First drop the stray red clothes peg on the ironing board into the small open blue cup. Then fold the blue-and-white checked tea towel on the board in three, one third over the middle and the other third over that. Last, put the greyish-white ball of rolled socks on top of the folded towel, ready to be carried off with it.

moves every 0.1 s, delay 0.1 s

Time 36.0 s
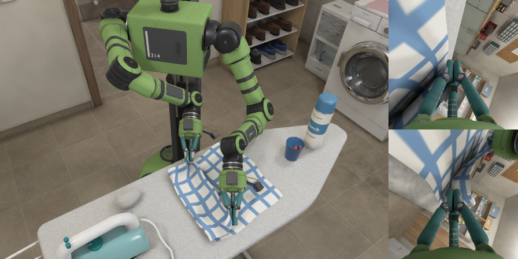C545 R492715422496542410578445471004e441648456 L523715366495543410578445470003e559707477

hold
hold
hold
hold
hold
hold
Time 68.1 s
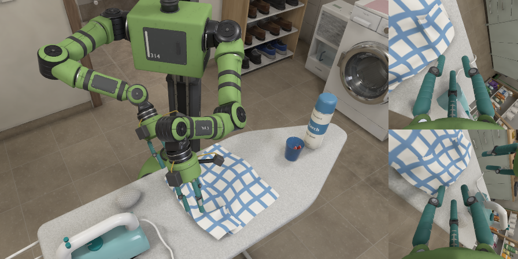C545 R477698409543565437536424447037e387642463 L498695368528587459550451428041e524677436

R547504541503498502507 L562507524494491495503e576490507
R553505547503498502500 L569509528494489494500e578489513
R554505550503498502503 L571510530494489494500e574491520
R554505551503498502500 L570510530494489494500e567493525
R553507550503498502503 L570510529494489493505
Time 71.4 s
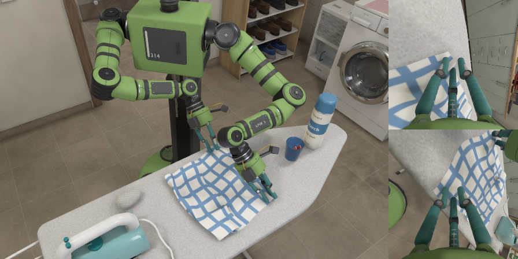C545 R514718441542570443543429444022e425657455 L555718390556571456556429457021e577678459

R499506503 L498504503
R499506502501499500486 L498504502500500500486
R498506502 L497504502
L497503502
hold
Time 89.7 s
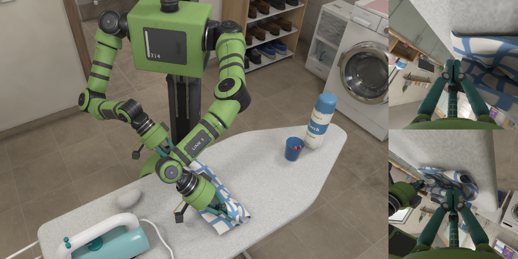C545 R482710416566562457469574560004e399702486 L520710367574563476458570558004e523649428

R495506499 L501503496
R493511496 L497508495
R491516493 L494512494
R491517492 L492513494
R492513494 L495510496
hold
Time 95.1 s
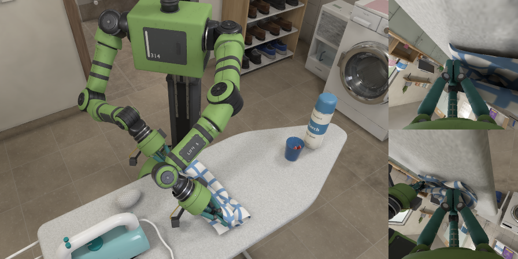C545 R480715414566563458469573561004e398702487 L517714366574563476459570558004e518653429

hold
hold
R499500501500500500516 L501500499500500500516
hold
hold
hold
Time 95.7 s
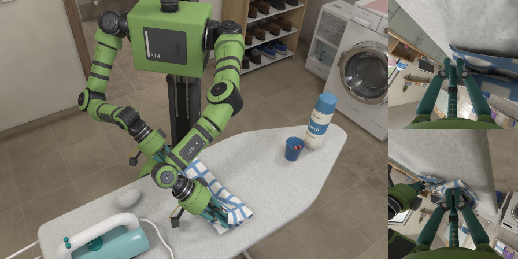C545 R480715414566563458469573561015e398702487 L517714366574563475459571558020e518653429

R499499500499499501500 L498499500
R492494501498498502500 L494495499497498501500
R484488502497497503500 L489488498495496502500
R477480504496496503500 L485480498492493503500
R474473506495494504500 L484472500491492503500
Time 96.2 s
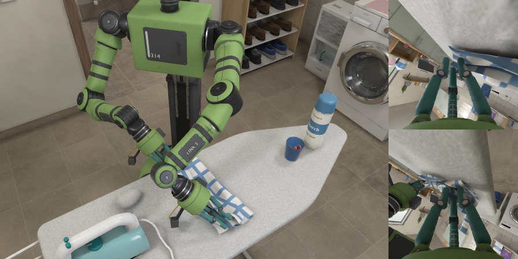C545 R478714414565563458468574560020e396702487 L516713366573563475457571556020e518652429

R478464507493493505500 L488464502491491503500
R484457506492492505500 L493457502490492503500
R491453504492492505500 L500454503490492503500
R495454503492492505500 L504456503491492503500
R498466501 L505468502494494502500
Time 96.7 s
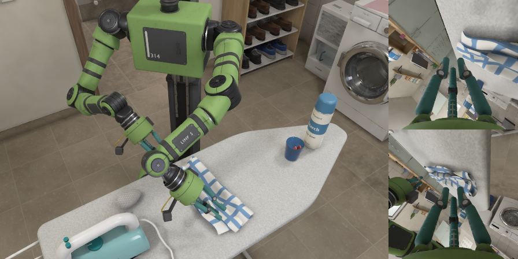C545 R470701416565563458459576550020e389696484 L512700366573563475449575542020e517646429

R499480501
R500492500499498501500
hold
L500499500
R500500500
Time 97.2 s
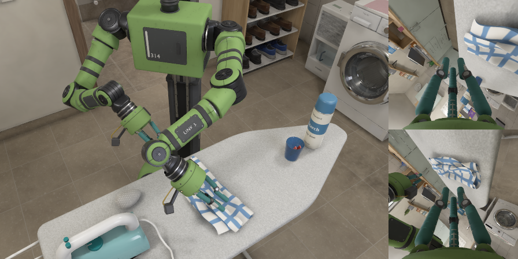C545 R470692417565563458454577544020e388691481 L513692367573563476446576536020e520641429

R501501500499500501500 L500500501499499501500
R506504499496497505500 L502503503497496505500
R512508499492495509497 L505507505494493510497
R518511498489492514500 L509511508491490515500
R522513498487490516495 L511513510489488518497e537497500
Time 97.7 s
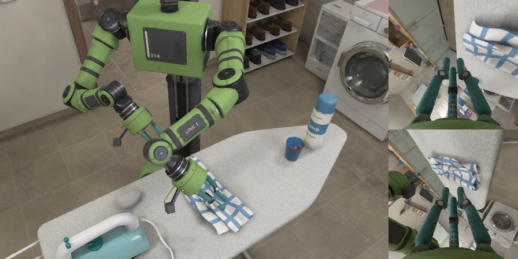C545 R472693416563565457448576539018e389691480 L514693368571566476441574531017e522641428

R524514498485489518500 L512514512489487519500e540496502
R525514498485488518500 L511514512488486520500
R525515498484488519500 L510514512488486520500
R524514497485488519496 L511514512488486520496
R525515497485488519500 L511514512489486520500
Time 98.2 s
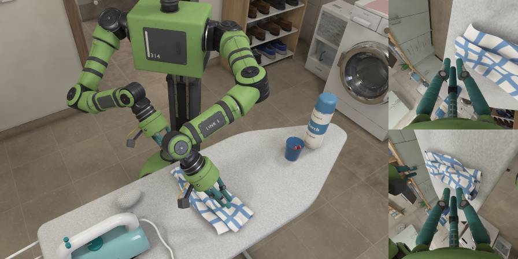C545 R481699415554570453427567516013e395689474 L518698372557579476420560508012e537640429

R525514497485488518500 L511514511489486520500
R525514498484489518500 L511513511489486521500
R524514498484489518497 L511513511488486520500
R524514498484489518500 L511513511488486520500
R524514497485488518500 L510514511489486520497
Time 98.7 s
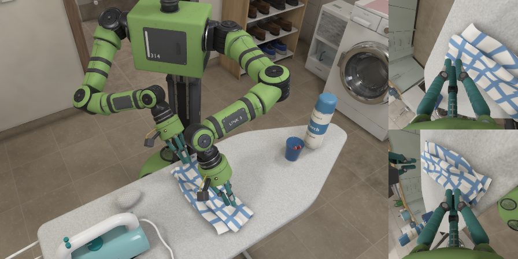C545 R490704414544572446413548493006e402686469 L522703376539588472408536485010e553642433

R522515497486489518500 L509515510489486519500
R519518498487490516500 L508518508491488517500
R513524499 L506524506493492512500
R508529500 L504529504
R503530500 L501529502
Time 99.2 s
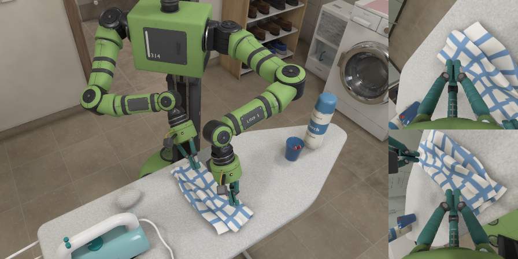C545 R498711413536571440407526475006e410684466 L525710379524591466406512467005e566646440

R501525500499499500503 L500525500500500501504
R498514498500500500500 L499515497500500500500
R497505496500500500512 L499506495500500500513
R496498494 L498499493
R496497494500500500514e496493496 L497497492500500500513
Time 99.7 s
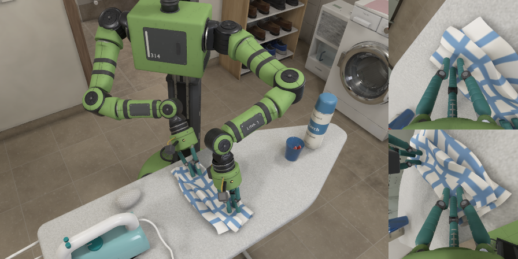C545 R498717413536570439407526474019e411687468 L525717379523591465406511467020e567650440

R495497492e496493496 L497497491
R496498493501500500515 L498497491500500500514
R495497492 L498498491
R496498492501500500515 L498498491500500500514
R496497491 L498499490
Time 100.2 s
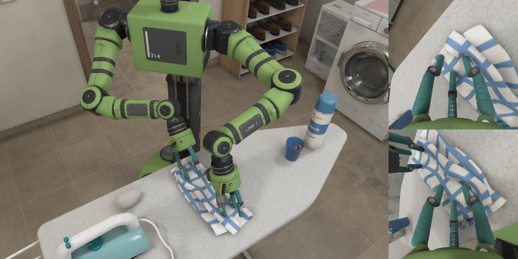C545 R496716410537571439407526474046e410685467 L524716376523591465406511466046e564650439

R497498491500500500514 L498499490500500500514
R497498491 L498499490
R497499491500500501514 L499500490500500500514
R497499490 L499501490
R498499490500500500512 L500501490500500500512
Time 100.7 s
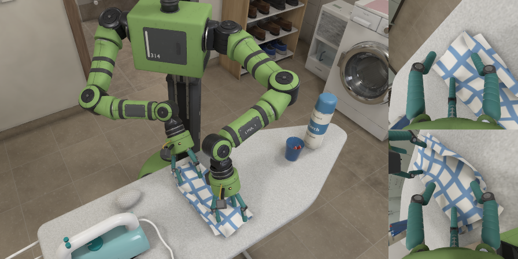C545 R495715407536571439407526474078e409684466 L524716372523591465406511466078e562650437

L499501493
hold
hold
R500498499 L500498499
R498490498 L499489498
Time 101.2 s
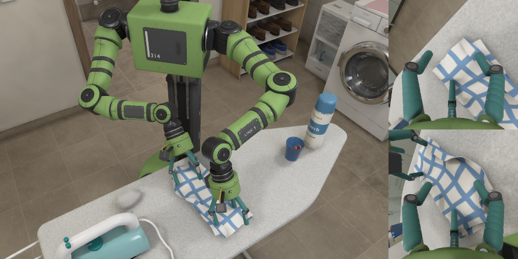C545 R494715405537571439407526474087e409683466 L523716370523591465406511467088e560650437

R497478497 L497478497e498486498
R498461498 L497461498e500481499
R499452499e500483492 L498453499e501477500
R500460500e501480490 L499460500
hold
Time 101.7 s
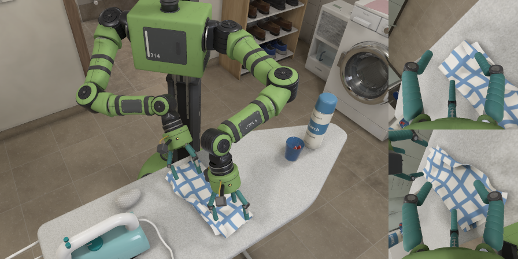C545 R493704404537570439407526474087e409679464 L523705369523591465406511466088e560646436

R500491500500500501500
hold
hold
hold
R489497497502500501500 L499500502500500499468
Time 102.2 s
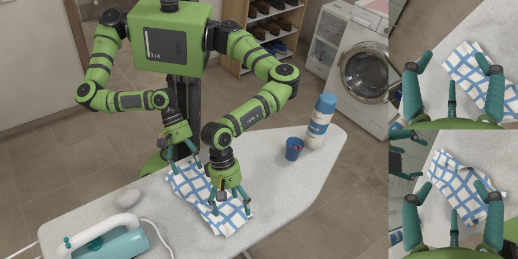C545 R493700404536571439407525474087e409676462 L523701369523591465406511467088e560643437

R476496494505500502500 L497503505501500498460
R457494488509500504500 L492508512501500498460
R442494484513500506500 L485514520501500499460
R432495481515500507500 L480519528501500500472
R428495481515500507503 L478522531
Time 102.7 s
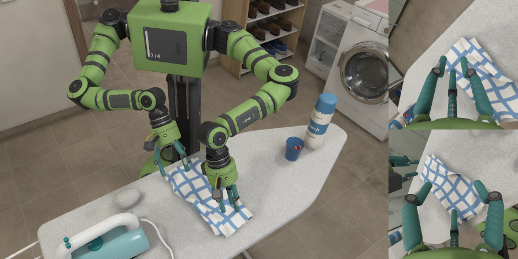C545 R481699401533577446406523476087e403673462 L520704373524591466407513467022e560644436

R426497481516500507500 L484527524500500500500
R426497481516500507500 L490531514
R426499481516500507500 L496531506
R430502482516500507500 L498526501500500500503
R445511486514500507500 L499517498
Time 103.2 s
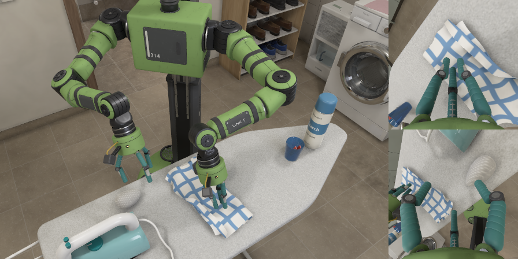C545 R453698393525590463404519481090e393665463 L515714380525591466407513467018e559648436

R463519491512500506500 L498507495500500500514
R482519497508500504500 L498501492
R493513499 L498498490500500500516
L498498489
R499502500 L498498489500500500516
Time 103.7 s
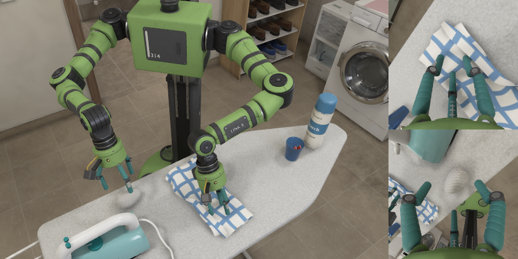C545 R442703391520595475403516483090e392662462 L515717378525591466407513467047e557650435

L498498489
L498499489500500500516
L498500489
L499501489500500500518
L498502489
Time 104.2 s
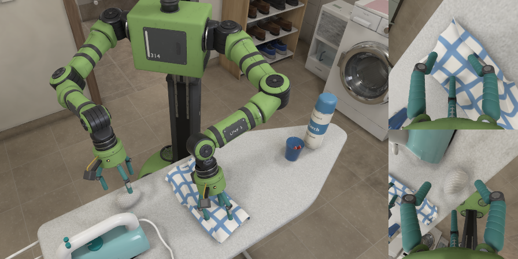C545 R441703391520595476403516483090e392662462 L514716373525591466407513466074e555650434

L499502489500500500514
hold
L500501495
hold
L499499499
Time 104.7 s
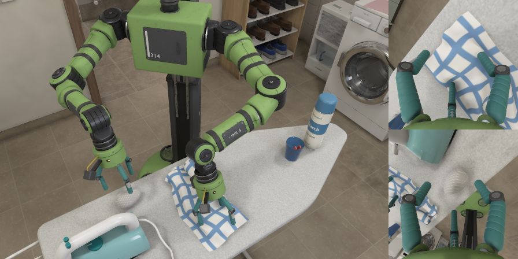C545 R441703391520595475403516483090e392662462 L514717370525591467407513466097e552651433

L498490498
L497479498
L497462497e502479500
L498452499
L500459500
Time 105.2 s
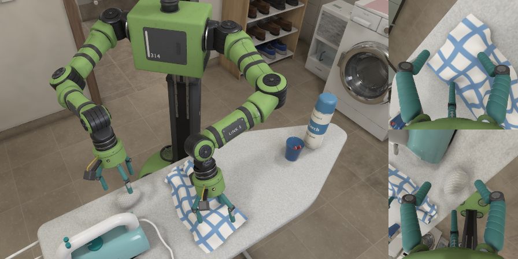C545 R441703391520595476403516483090e392662462 L513710369525591466407513467097e552649433

hold
hold
L500498499500500500500
hold
hold
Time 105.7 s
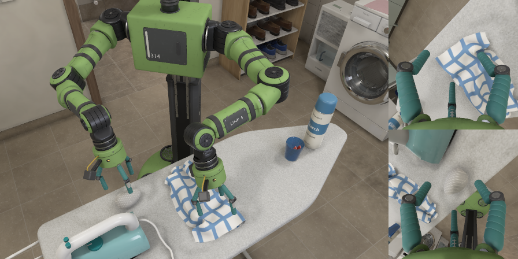C545 R441703391520595475403516483090e392662462 L513702369525591466407513467097e552643433

hold
R514498505500500500488 L501500501500500500487
R529496509499500499470 L503502501501500499468
R548494515498500498500 L505503501501500498500
R560495519497501498467 L507504501502500498460
R567498521496501497500 L507504501502500497460
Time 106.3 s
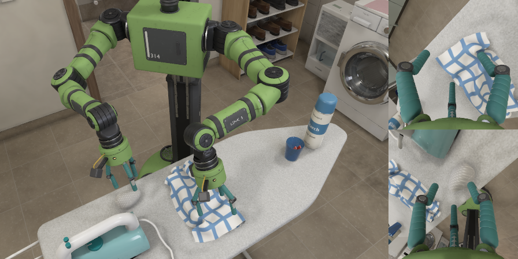C545 R448702393520595475403516483060e394662461 L513702370525591467407514467097e553643433

R570502523496501497477 L506505500502500497460
R570505523496501497500 L506505500502500497460
R570507523497501497476 L505506500502500497460
R570509522497501497500 L505505501502500498465
R567511521496501497492 L505507501502500498475
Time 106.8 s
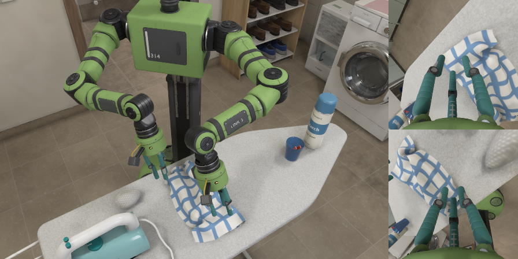C545 R473703401523593470403519484016e405665459 L516704370529591469407518467032e552644433

R554518518 L507514501502500498500
R538525513498501498500 L508522501
R521531507 L506529500
R510533503 L503532500
R504531501 L501531500
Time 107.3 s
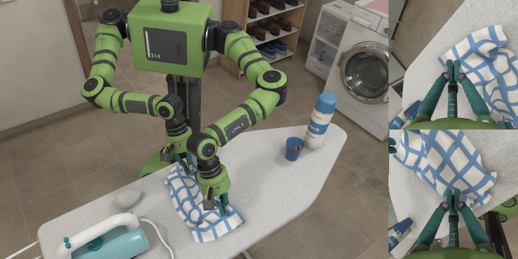C545 R493710407525591466403521484006e417669458 L518710370531591471408521468004e552646433

R501525500 L500526500
R500517501 L500517500
L501509500
R502504503 L504504502
R505502505 L509502504
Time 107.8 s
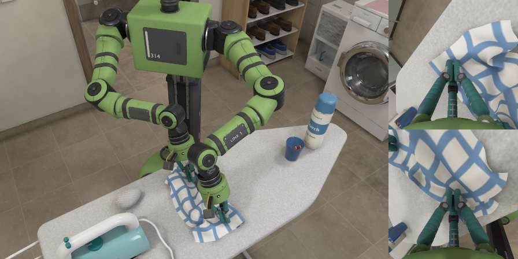C545 R494719407526591466404521484006e418673459 L518719370531591471408521467004e551651433

R507502508 L513502506
R509502510 L517501507
R510502511 L518501508
R509502511 L517501507
R507502509 L513501505
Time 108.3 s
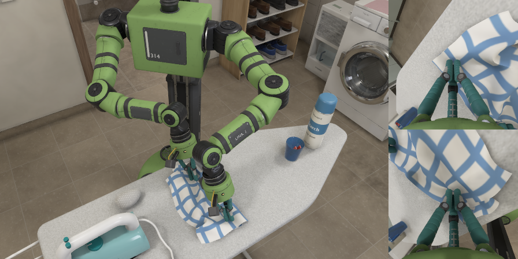C545 R496719409526590466404521484006e419674460 L522719372531591471408521468004e555651434

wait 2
R502502502
hold
L501501500
R502500502 L502501500
R502489502 L506501502
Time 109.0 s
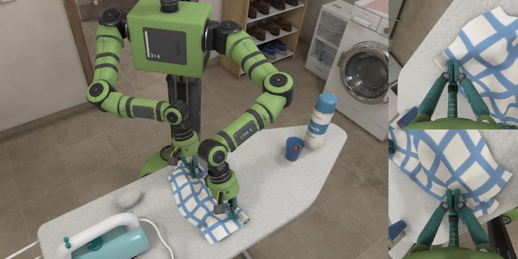C545 R497719411525590466404521484006e420674460 L525719373531591471408521468004e558650436

R500476501501499500509 L511501505
R489463496 L516501507
R475458490501499501525 L517499508
R456464483502500502500 L513491506
R441474478503499502522 L506480504e507488503
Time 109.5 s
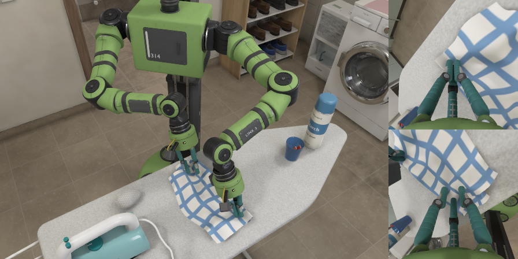C545 R494709410525591467404521484031e418670458 L530719375531591471408521467004e561650437

R432481474504499503500e460488503 L494469505
R427485472504499503522 L481465510
R426486472504499503500 L466471518
R426488472503499503523 L454481525e482491490
R427491472503499503500 L445490530e475494486
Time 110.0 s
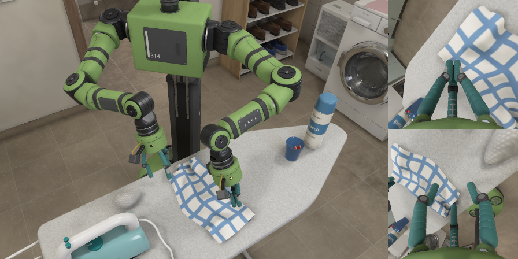C545 R468701400522593471403518483067e403665459 L525708379530591471408521467004e563646438

R429498473503499502516 L441495532e469496485
R438507477503499502500 L440497533e465499485
R451513482503499502500 L443499532e463501485
R469512489 L453508527e466504488
L465518520
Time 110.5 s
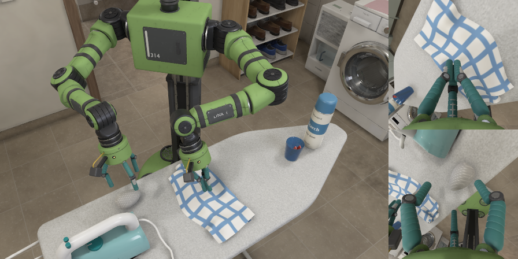C545 R444702392520595476403516483090e394661462 L503706391531591471408521467004e552645433

L479527512
R499501499 L490531506
L496529502
L499525500
L500517500
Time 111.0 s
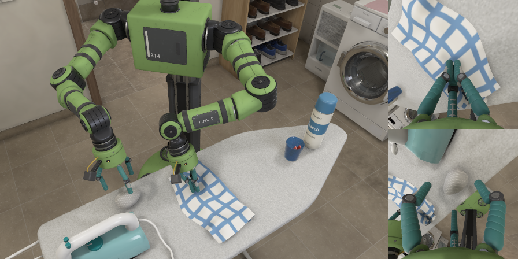C545 R441703391520595476403516483090e393662462 L496716395531591471408521467004e544649431

L501509501
L505503503
L508501506
L512501508
L514501510
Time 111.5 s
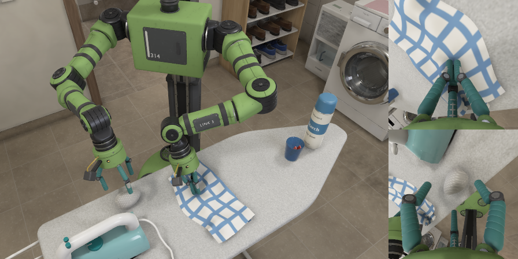C545 R441703391520595476403516483090e393662462 L497719396531591471408521467004e545651431

L515500510
L515500510
L511500507
hold
hold
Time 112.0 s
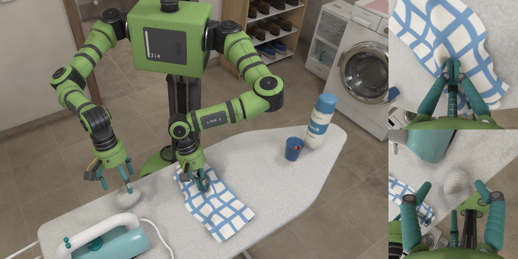C545 R441703391520595476403516483090e393662462 L502719399531591471408521468004e551651433

hold
hold
R502508498 L504501503
R504517496 L508501505
R506527493 L511501507
R507533492 L512499508
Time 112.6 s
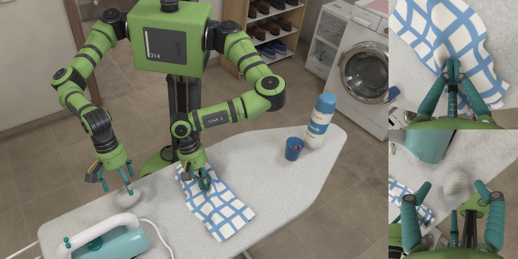C545 R442706390520595476403516483090e393662462 L504719400531591471408521467004e552651433

R507534491 L509490506
R506531492499501500466 L507479502
R504521495 L506468491
R502512497499500500460 L508464478
R501504499500500500460 L513471462
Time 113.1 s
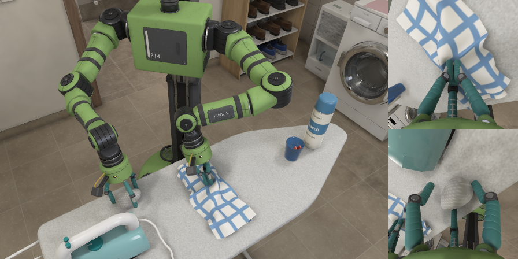C545 R444717387519595476403516483070e398667461 L507713401531591471408521468004e556648435

R501502500500500500490 L518481448
R500502500500500500490 L521490439
R500502499 L522496436
L519505445e488499494
L515516458e489505496
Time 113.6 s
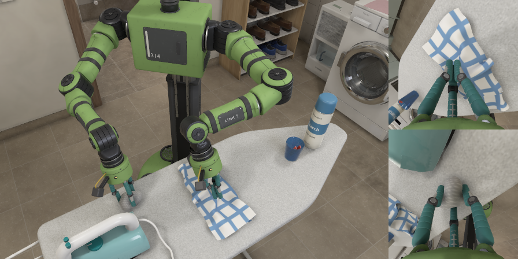C545 R444718387520595476403516483038e398667461 L514707381531591472408521467004e555645434

L509526474
L505531486
L502530494
L500525498
L500517500
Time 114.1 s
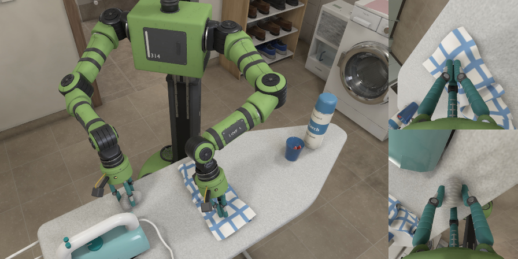C545 R444718387520595475403516483037e398667461 L517716373531591472408521467004e552648433

hold
L504504502
L508502505
L512501508
L513501509
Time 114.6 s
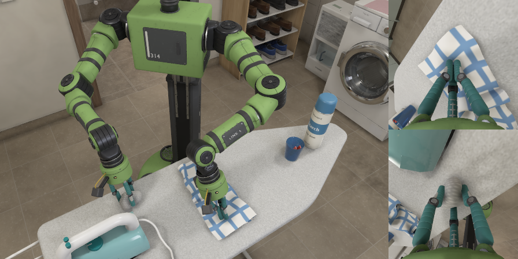C545 R444718387520595476403516483037e398667461 L518719373531591471408521467004e552650433

hold
L506498503
L502488501
L501475500
L500459500
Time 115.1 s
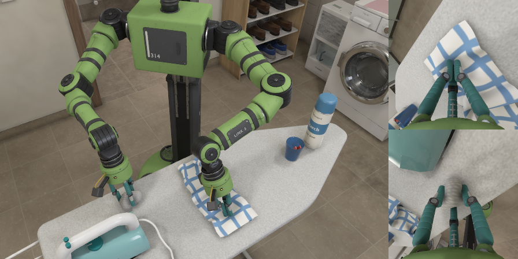C545 R444718387520595476403516483037e398667461 L521717375531591471408521468004e556650435

L500450500
L500458500
hold
hold
hold
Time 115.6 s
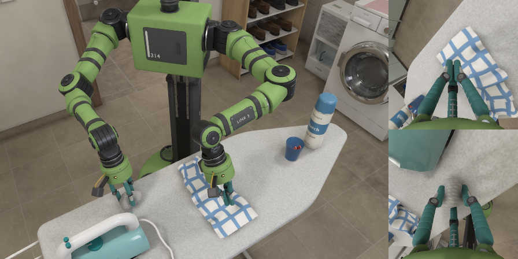C545 R444718387520595475403516483037e398667461 L521703376531591471408521468004e558644435

L500499499
hold
L498500501
L491500509
L482500520e496496498
